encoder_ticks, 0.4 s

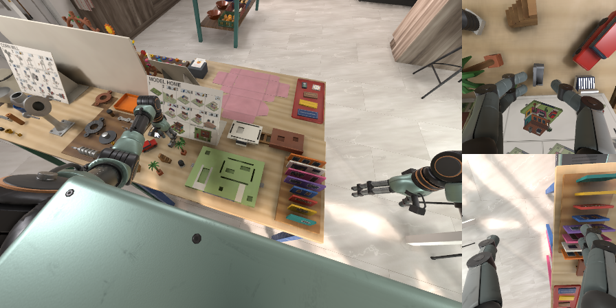R joints 4 50 112 54 -108 -72, 416 -414 217, 0 0 -100, 0 100 0, 126, tips 0 -75 146, 12 74 147, -12 74 147. L joints 26 30 56 27 -86 -112, 519 501 55, 0 0 -100, 10 99 0, 38, tips 0 28 146, 12 -27 147, -12 -27 147. Torso joints 822. Base. Camera 118 20 769, 49 15 -86, 30 -96 0
2099,2618,3322,2658,817,1224,126,0,-75,146,12,74,147,-12,74,147,2349,2391,2683,2351,1069,771,38,0,28,146,12,-27,147,-12,-27,147,822,0,0,2048

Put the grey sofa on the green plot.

2099,2618,3322,2658,818,1224,126,0,-75,146,12,74,147,-12,74,147,2390,2364,2561,2328,1147,734,38,0,29,146,12,-27,147,-12,-27,147,822,0,0,2048
